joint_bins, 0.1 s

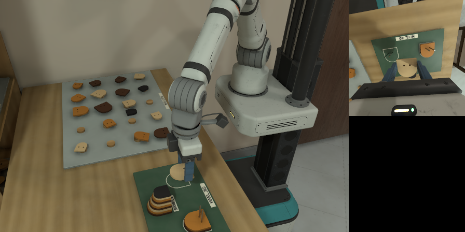R joints -48 37 85 0 57 49, 461 452 130, 0 0 -100, 1 100 0, 53. Torso joints 455. Base. Camera 630 1005 709, -20 -79 -58, -97 25 0

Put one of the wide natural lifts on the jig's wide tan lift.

122 135 114 128 135 132 100 128 128 128 128
